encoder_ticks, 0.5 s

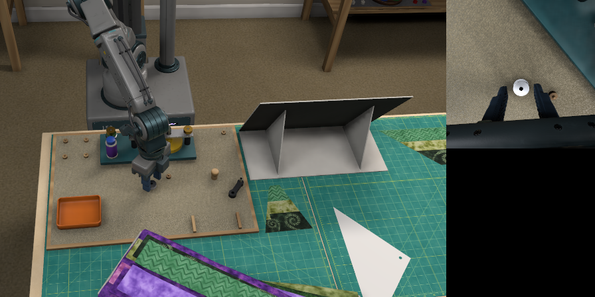R joints 33 26 49 111 -24 54 157, 510 50 37, 0 0 -100, -77 64 0, 40. Torso joints 459. Base. Camera 1443 -17 1223, -65 18 -74, 16 98 9
2418,2344,2601,3310,1776,2657,3840,40,459,0,0,2048

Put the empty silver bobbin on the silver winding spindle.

2417,2363,2598,3322,1752,2637,3856,30,459,0,0,2048
